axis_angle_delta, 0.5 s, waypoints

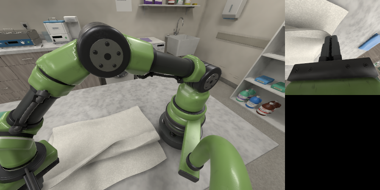R 299 368 95, 20 30 -93, -1 95 30, 3. Camera 36 303 417, 33 -70 -63, -91 -42 0

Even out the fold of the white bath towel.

position: -1.2 2.4 -1.8; rotation: 0.69 -0.68 -0.22 0.6; gripper: 0.3
